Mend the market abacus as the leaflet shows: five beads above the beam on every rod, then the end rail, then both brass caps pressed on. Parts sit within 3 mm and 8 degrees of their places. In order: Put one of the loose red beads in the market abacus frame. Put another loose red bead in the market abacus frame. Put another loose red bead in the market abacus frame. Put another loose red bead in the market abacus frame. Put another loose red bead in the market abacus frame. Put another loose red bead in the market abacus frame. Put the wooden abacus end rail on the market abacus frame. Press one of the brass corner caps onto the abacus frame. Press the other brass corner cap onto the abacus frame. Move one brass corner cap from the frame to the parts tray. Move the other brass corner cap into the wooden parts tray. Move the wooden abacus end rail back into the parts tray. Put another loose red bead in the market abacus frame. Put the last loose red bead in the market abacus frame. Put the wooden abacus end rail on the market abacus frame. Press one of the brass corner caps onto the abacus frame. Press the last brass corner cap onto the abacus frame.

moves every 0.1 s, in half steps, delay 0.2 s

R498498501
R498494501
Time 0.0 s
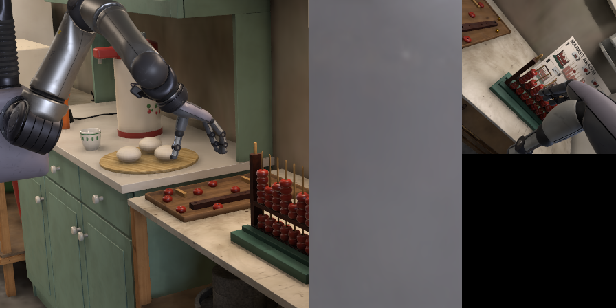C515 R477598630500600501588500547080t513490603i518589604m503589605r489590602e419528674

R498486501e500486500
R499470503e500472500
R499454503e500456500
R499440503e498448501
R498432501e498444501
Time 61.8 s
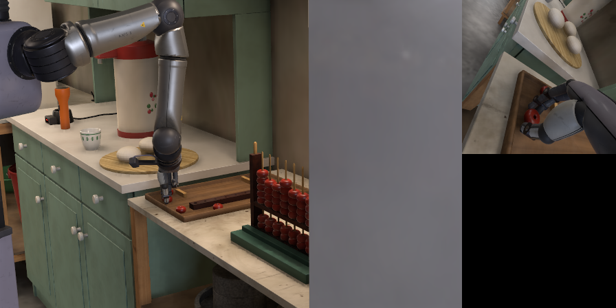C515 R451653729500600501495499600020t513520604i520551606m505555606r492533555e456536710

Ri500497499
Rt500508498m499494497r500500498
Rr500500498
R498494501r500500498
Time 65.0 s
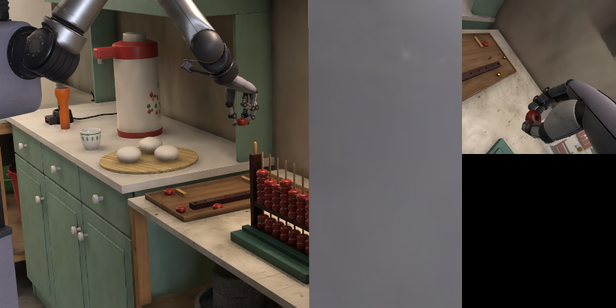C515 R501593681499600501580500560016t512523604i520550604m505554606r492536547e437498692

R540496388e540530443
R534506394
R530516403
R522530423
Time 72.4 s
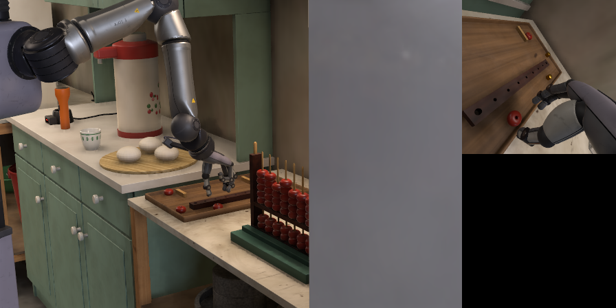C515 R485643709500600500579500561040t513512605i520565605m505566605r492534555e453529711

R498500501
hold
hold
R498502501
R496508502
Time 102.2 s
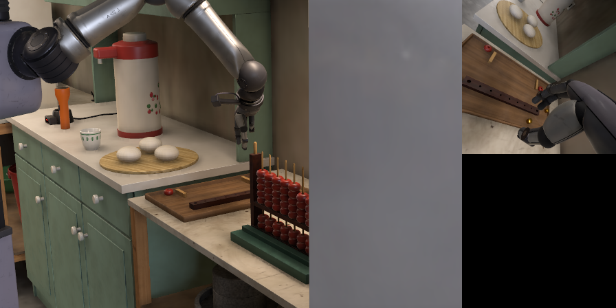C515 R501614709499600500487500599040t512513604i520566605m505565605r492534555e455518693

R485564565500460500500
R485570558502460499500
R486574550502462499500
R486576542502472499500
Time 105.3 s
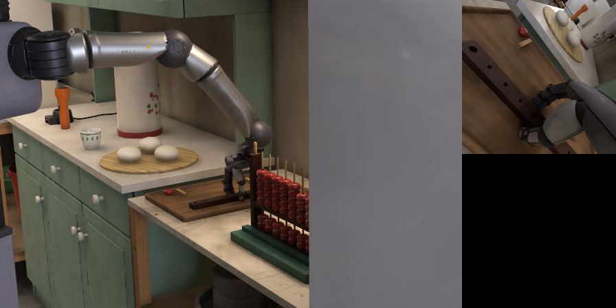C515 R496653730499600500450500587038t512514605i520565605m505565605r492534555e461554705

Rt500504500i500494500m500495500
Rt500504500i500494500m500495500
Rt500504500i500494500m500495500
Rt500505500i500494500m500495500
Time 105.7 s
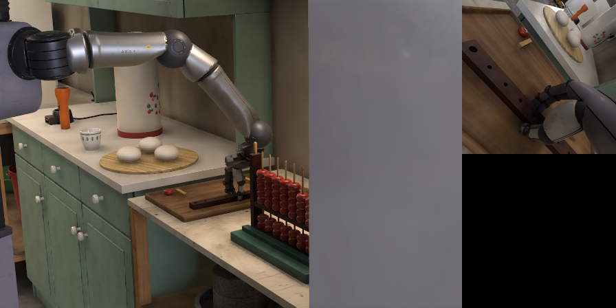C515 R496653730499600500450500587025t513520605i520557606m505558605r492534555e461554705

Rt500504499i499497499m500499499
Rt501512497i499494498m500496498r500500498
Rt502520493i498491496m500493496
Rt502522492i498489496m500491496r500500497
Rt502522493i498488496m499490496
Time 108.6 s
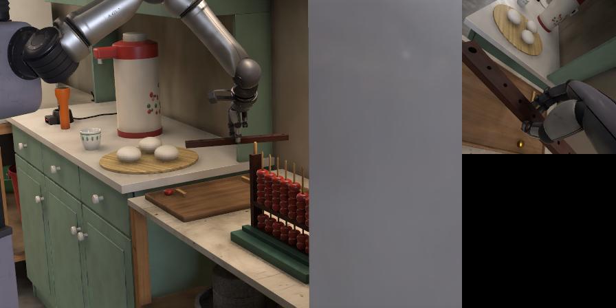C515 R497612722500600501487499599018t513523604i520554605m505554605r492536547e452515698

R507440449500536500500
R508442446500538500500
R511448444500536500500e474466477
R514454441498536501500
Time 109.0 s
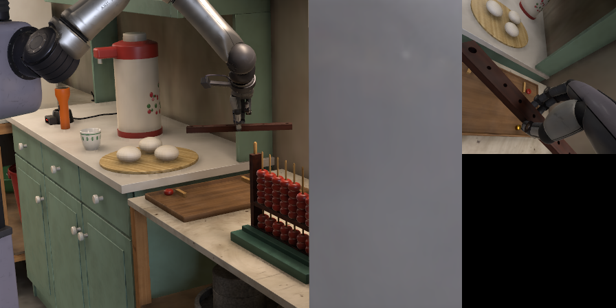C515 R499603715500600501507499600018t513523604i520554605m505554605r492536547e447508695

R515458438498536501500
R515462435500536500500
R514466433500536500500
R515472431500536500500
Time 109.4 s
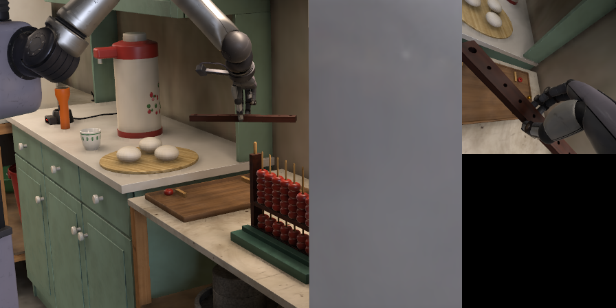C515 R501595705500600500526500596018t513523604i520554605m505554605r492536547e443503692

R517476430500536500500
R518482427500536500500e497494477
R518488427500536500500
R520490426500538500500
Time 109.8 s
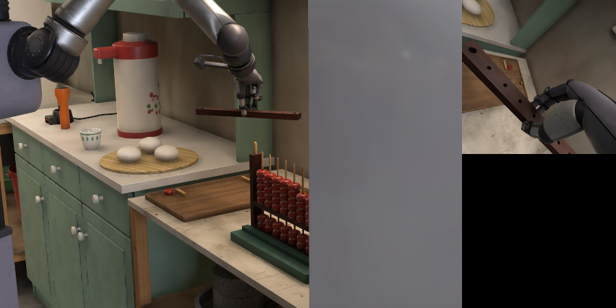C515 R504590695500600501545499589018t513523604i520554605m505554605r492536547e441500689

R520494423500538500500
R522498423500536500500
R522500423498536501500t501521493m500491497r500501500
R520500423497536499500
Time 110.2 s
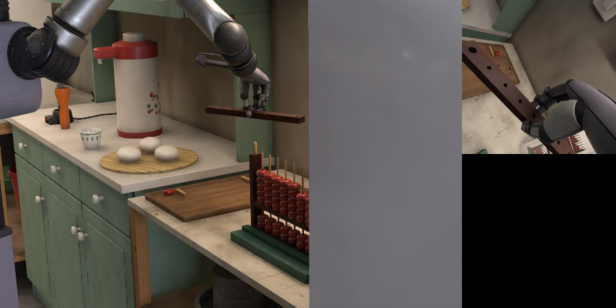C515 R508589683500600501562499579018t513523604i520554605m504554605r492536547e441500686

R519500424497536499500e513508477
R519500424499536498500
R520498426500534500500
R519498424500530500500
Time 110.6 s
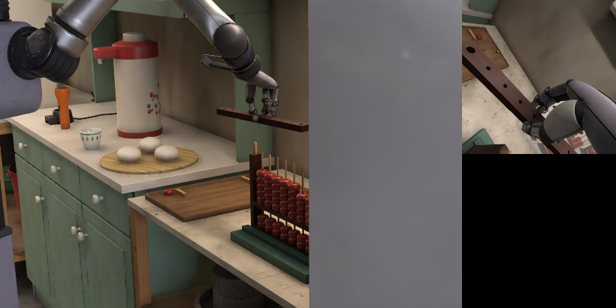C515 R511589671500600501576500565018t511523604i520554605m505554605r492536546e443502683

R521496425500522500500
R520498426
R520498426
R519498424
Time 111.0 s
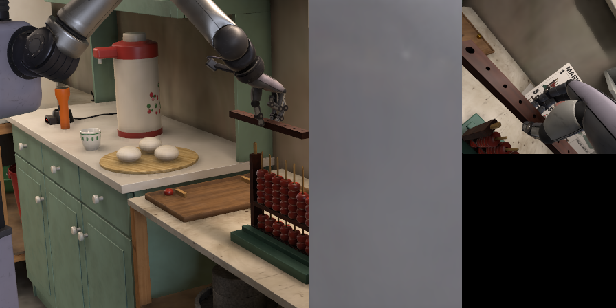C515 R515589659500600501586500552018t511523604i520554605m505554605r492537546e446504679

R520498426
R519500429
R519504438
R515514447e515534456
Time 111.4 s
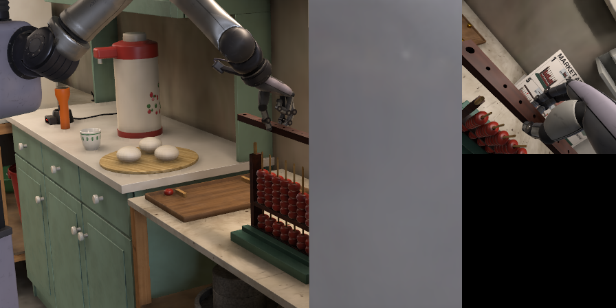C515 R518589647500600501587500549018t511523604i520554605m505554605r492537546e449508673

R511522460
R506528477499500498500
R503526489t504521493m500490496
R501522497
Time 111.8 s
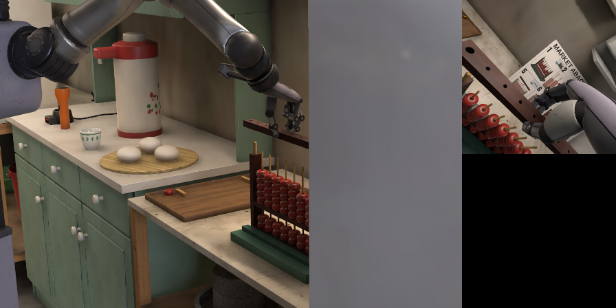C515 R521591638500600501587500549018t511523604i520554605m505554605r492537546e452514667

R500514500
hold
hold
hold
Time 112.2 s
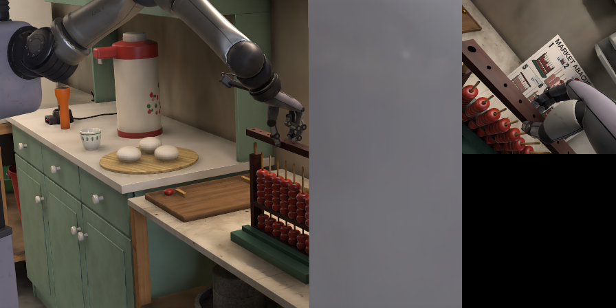C515 R522595636500600501587500550018t512523604i520554605m505554605r492537546e453516665

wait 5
R499498503
R499500503
R499504503
R501506502497500499500
R501506502
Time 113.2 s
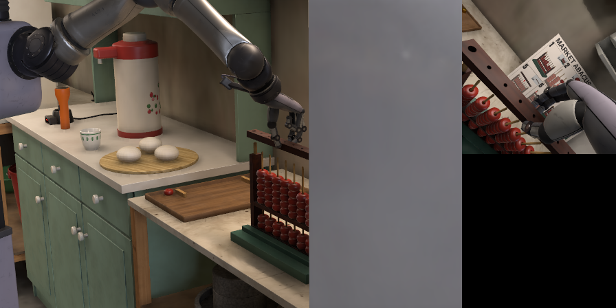C515 R522596636500600501587500550018t513523604i520554605m505554605r492537546e453516665

R500504500
R498502501
hold
hold
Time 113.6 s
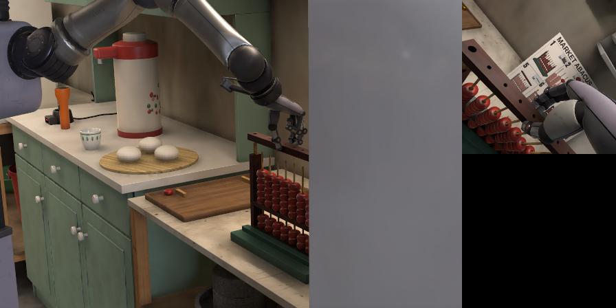C515 R522597636500600500587500550018t513523604i520554605m505554605r492537546e454517665

R496500502
hold
R496504502
R498508501
R498510501
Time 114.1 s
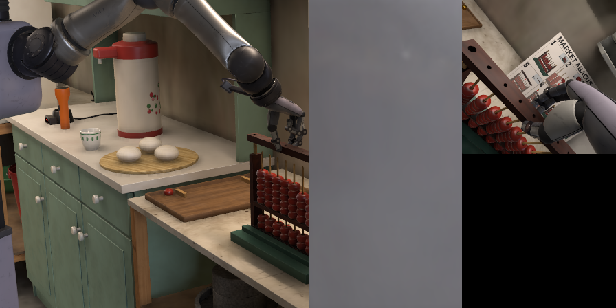C515 R522597636500600500587500550018t513523604i520554605m505554605r492537546e454517665

R498512501
R498510501
R498510501
R498508501
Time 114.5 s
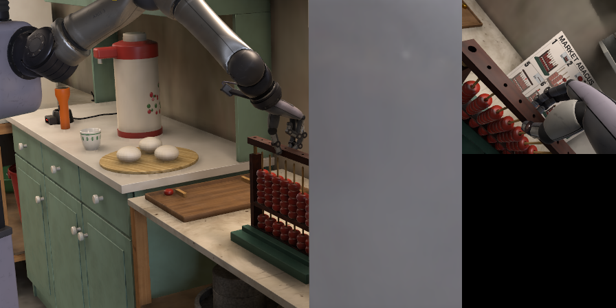C515 R522599636501600500587500550018t513523604i520554605m505554605r492537546e454518664

R499508503
R499508503
hold
R498502501
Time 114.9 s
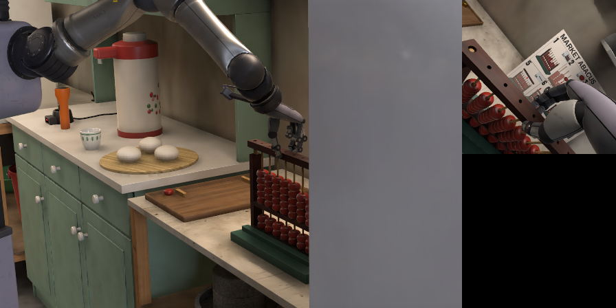C515 R522601636500600500587500550018t513523604i520554605m505554605r492537546e454519664

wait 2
R498500501
R499502503
R499504503
R498506501
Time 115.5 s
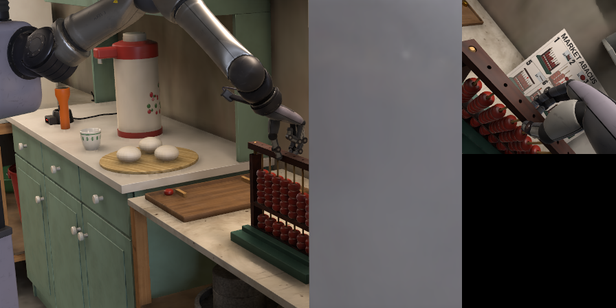C515 R522602636501600500587500550018t513523604i520554605m505554605r492537546e455519663

R498506501
R498506501
R496506502
R496506500
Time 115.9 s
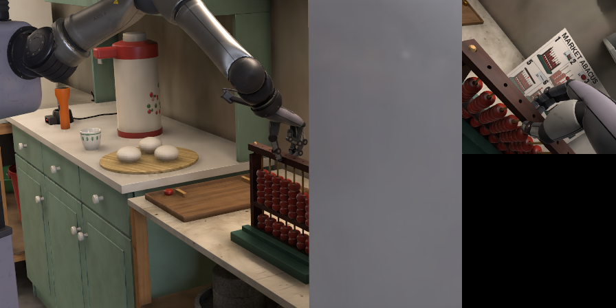C515 R522603636500600500587500550018t513523604i520554605m505554605r492537546e455520663

R496506500
R498506501
R498506501
hold
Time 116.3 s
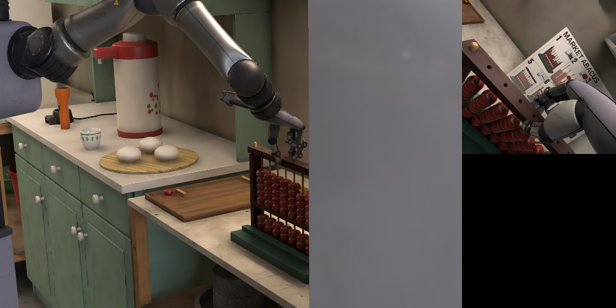C515 R522604636501600500587500550018t513523604i520554605m505554605r492537546e455520663

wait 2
R498504501t501511497i500494498m500495498
Rt500501500i500500501m500500501
Rt500499500i500502500m500502500
Rt500498500i499503500m500503500
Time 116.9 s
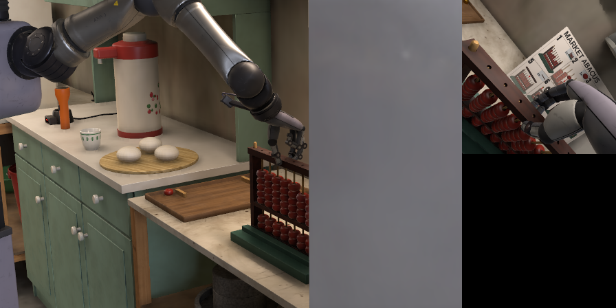C515 R522605636501600500587500550019t513522604i520554605m505554605r492537546e455521662

Rt500497499i500503499m500504499
Rt500492500i500509500m500508500r500499502
Rt500492500i500509500m500509500r500499504
Rt500495500r500499504
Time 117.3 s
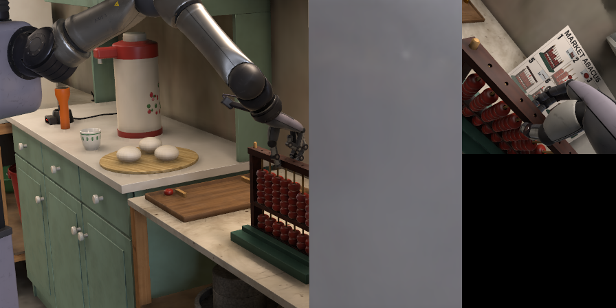C515 R522606636500600500587500550025t512519604i520557605m505558605r492537547e455521662

Rt500498500m500503500r500499505
Rr500499504
Rr500499504
Rr500499503
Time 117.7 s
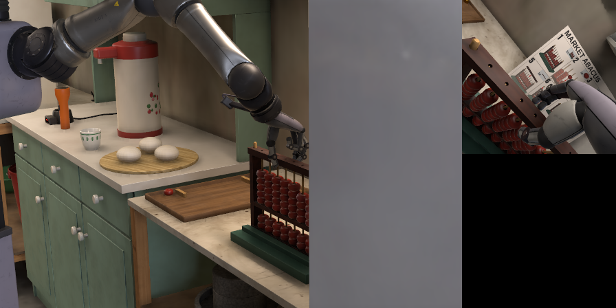C515 R522606636500600500587500550040t512513604i520565605m505566605r492535552e455521662

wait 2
R499490503t500503500i500498500m500499500
R499480503t501510499i500495499m500496499r500500499
R499464503t500503500i500498500m500499500r499500500e493484504
R498450505t501510498i500495499m500494499r500500499
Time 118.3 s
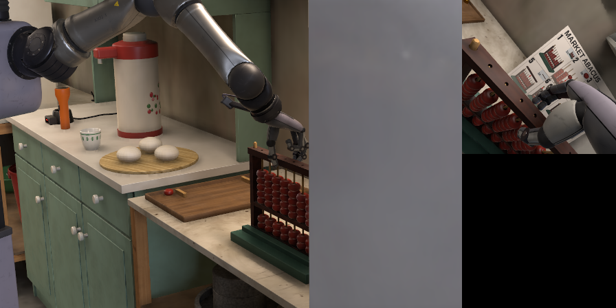C515 R522605636501600500587500550039t512513604i520565605m505566605r492534555e455521662

R496434514t500501500i500499500m500499500r500500501
R490428528t500498500i501500500
R481438558t499495501i500502501m500501501
R473456585500498500500
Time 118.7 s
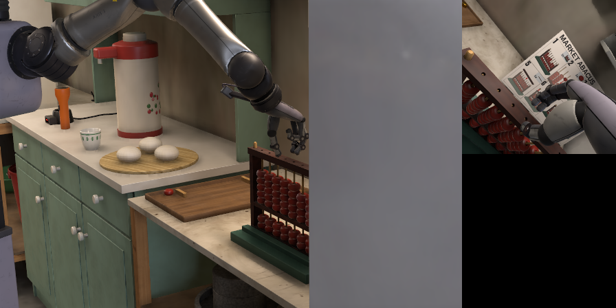C515 R522599636501600500587500549026t513522603i520560605m505561604r492534555e454517664

R467476604e467446561
R462488613500496500500
R464496616500496500500
R465502618500494500500
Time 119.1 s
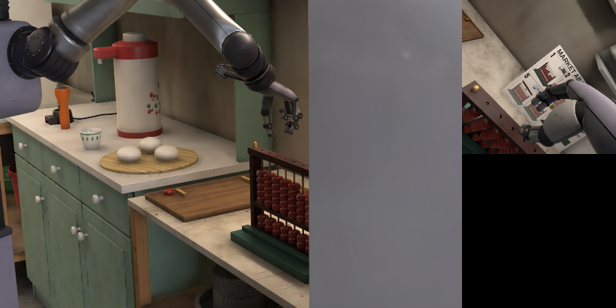C515 R519591647501600499587500550032t512517604i520562606m505562605r492534556e450509673

R468510619
R472520619501494502500e479482545
R478528616
R486536614501494502500
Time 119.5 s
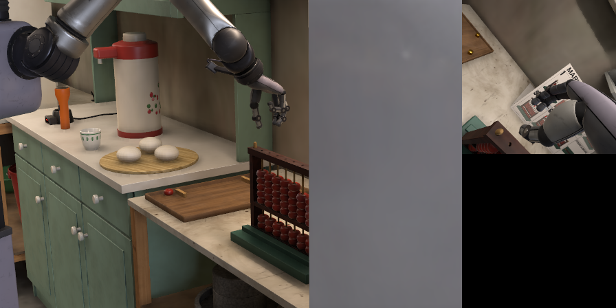C515 R514591665501600499585499552032t512517604i520562606m505562605r492534556e444502682

R492542613
R498548612500494500500
R505554608
R511560605502494499500e527536524
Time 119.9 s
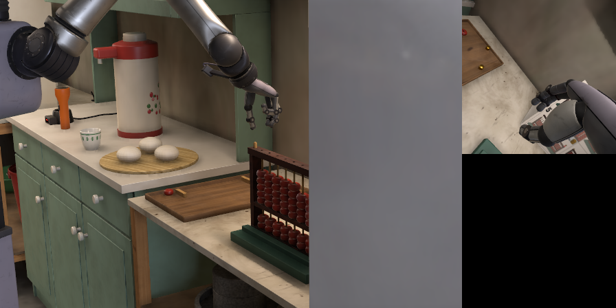C515 R511596683500600500584500554032t512517604i520562606m505562605r492534556e443502689

R516564603
R519566601502496499500
R520566598500496500500
R519568596500494500500
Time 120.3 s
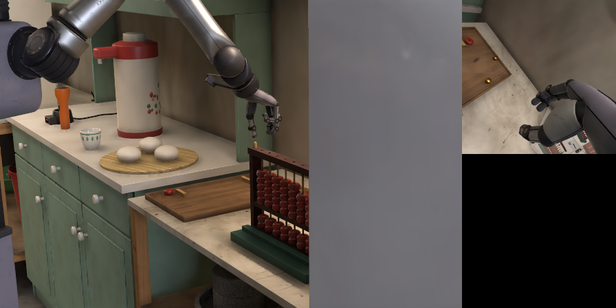C515 R513605700500600500582500557032t512517604i520562606m505562605r492534556e446506694

R520572593
R521576591502494499500
R520584585
R518590577502496499500
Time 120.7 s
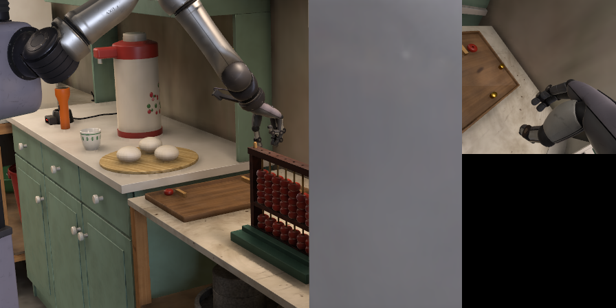C515 R516616715500600500581500559032t512517604i520562606m505562605r492534556e451516700

R513592563502496499500
R509590552
R505582536
R502570526
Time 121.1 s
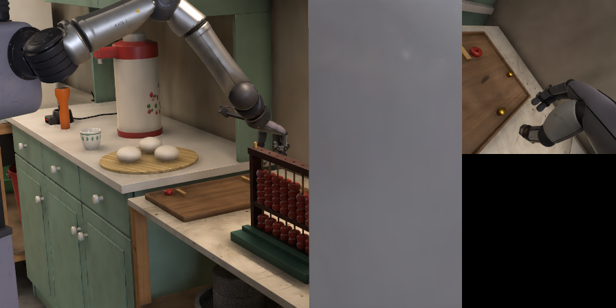C515 R520630727500600500580500561032t512517604i520562606m505562605r492534556e455529706

R499552516
R498536510
R497520504500500500500
hold
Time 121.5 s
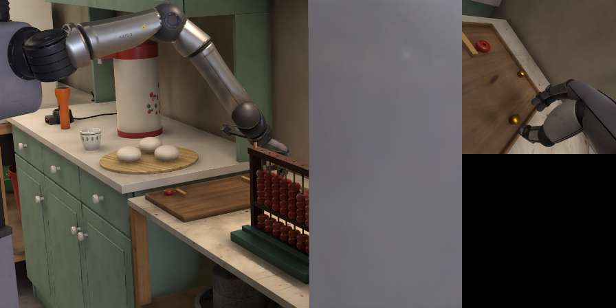C515 R521642732500600501579500561032t512517604i520562606m505562605r492534556e457540709

hold
hold
R498498501
hold
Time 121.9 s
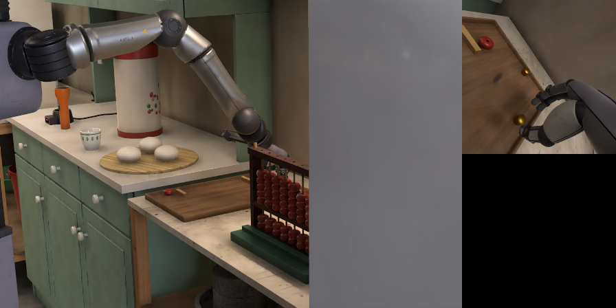C515 R521645733500600501579500561032t512517604i520562606m505562605r492534556e458543710

hold
R497502499
R499506498
R499514498
R499520498
R496526497
R496528497
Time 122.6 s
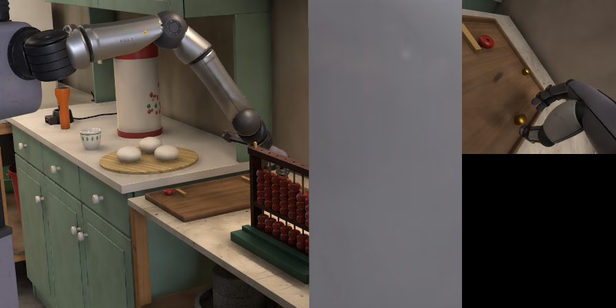C515 R521646733500600501579500561032t512517604i520562606m505562605r492534556e458544710

R496524497
R497518499
hold
hold
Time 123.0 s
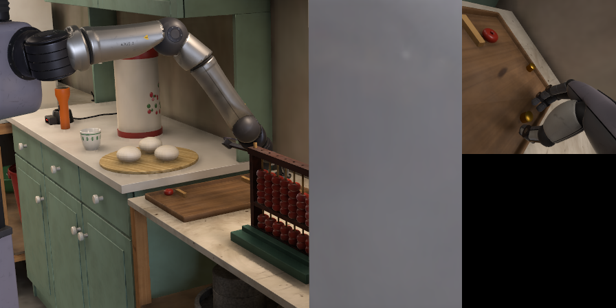C515 R521651733500600501579500561032t512517604i520562606m505562605r492534556e458548710

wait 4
R497498499
R496498497
hold
hold
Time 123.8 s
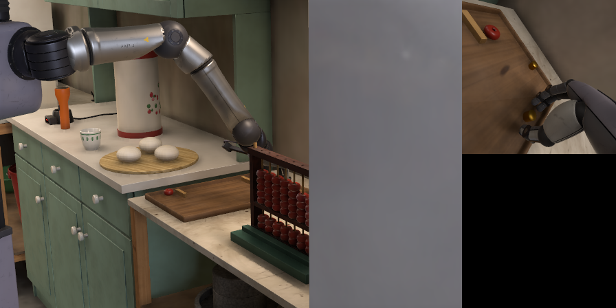C515 R521652732500600501579500561032t512517604i520562606m505562605r492534556e458549710

hold
R498500501
hold
R498502501
R500502500
hold
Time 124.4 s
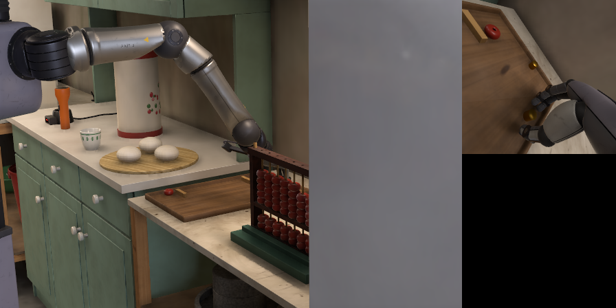C515 R521652732500600501579500561032t512517604i520562606m505562605r492534556e458550710

hold
hold
hold
Rt500505500i500494500m500495500
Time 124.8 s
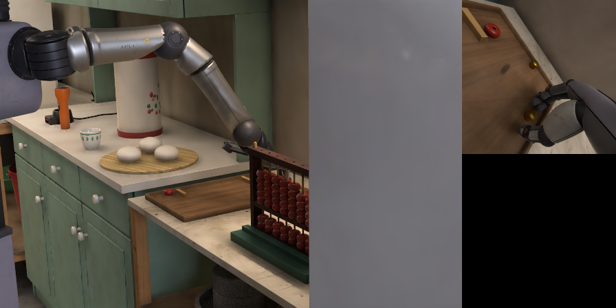C515 R521653732500600501579500561032t512517604i520562606m505562605r492534556e458550710

hold
Rt500505500i500493499m500494499
Rt500504500i500493499m500494499
Rt500504500i500494500m500495500
Rm500496500
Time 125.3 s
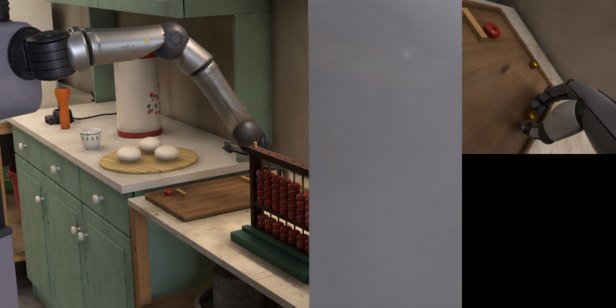C515 R521653732500600501579500561021t513522604i520556605m505556605r492534556e458550710

Rt500504500i500496500m500496500
Rt500504500i500494500m500495500
Rt500504500i500494500
Rt500499500i500500499m500495500
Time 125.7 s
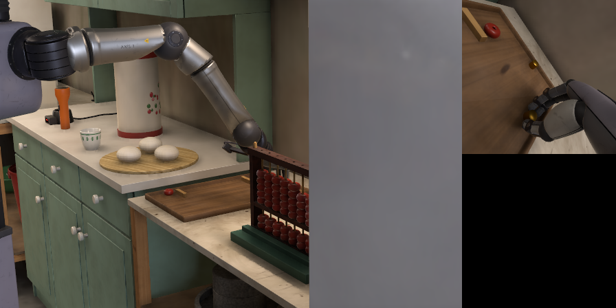C515 R521653732500600501579500561012t513526604i520550606m505551605r492534556e458550710

Rt501506498i499497498m500499499r500500499
Rt501512497i499495498m500497498r500500498
Rt501515495i499494498m500497497r500500497
Rt501511497i499495498m500497498
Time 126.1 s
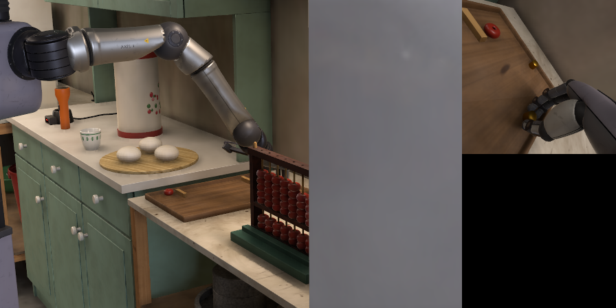C515 R521653732500600501579500561010t513526605i520548605m505549605r492534555e458550710

Ri499494498m499495498r500500498
Rr500500498
Rr500500498
R498494501t502510497r500500498
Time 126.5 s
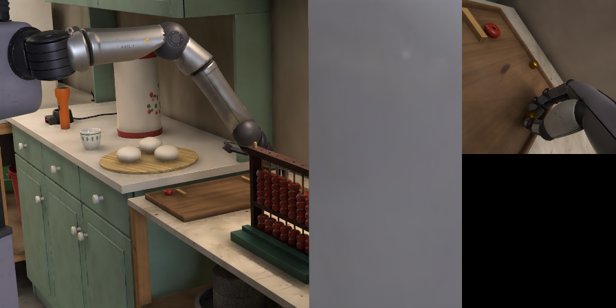C515 R521653732500600501579500561008t512528604i520548605m505550605r492534553e458550710

R498486501i498494498r500500498
R498472501t502511497r500500498
R498456501i498493498m500495498r500501498
R498438501r500501498
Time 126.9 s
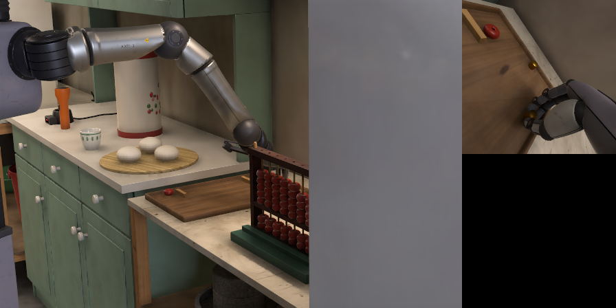C515 R521652732500600501579500561008t512528604i520548605m505549605r492534550e458550710

R497420499
R495404496500502500500t502512496r500501499
R492392489500504500500
R487386475500506500500i498492497r500501499
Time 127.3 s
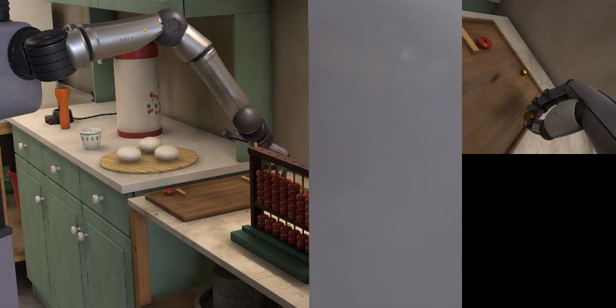C515 R521643733500600501579499561007t512528604i520548606m505548605r492535548e458542709

R480386463500508500500t502513496m500494497
R476392450500508500500
R469398437500508500500
R465408426500508500500
